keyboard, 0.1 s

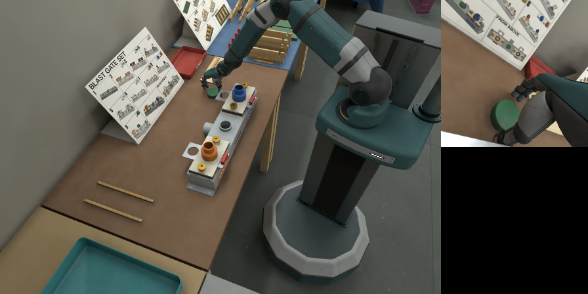R -77 950 1107, 1 100 0, -75 1 66, 75, tips 15 2 124, 24 92 125, 6 91 125. Base. Camera 1801, -3 78 63, 100 4 0

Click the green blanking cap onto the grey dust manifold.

> f5
